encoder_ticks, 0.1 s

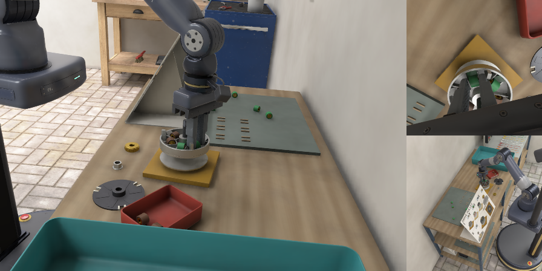R joints 11 60 67 0 53 14, 602 -105 83, 0 0 -100, -42 -91 0, 19. Torso joints 587. Base. Camera 796 -797 445, -22 87 -44, 96 28 7
2174,2727,2811,2049,2655,2206,19,587,0,0,2048

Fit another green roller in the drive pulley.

2173,2703,2808,2048,2682,2184,19,587,0,0,2048
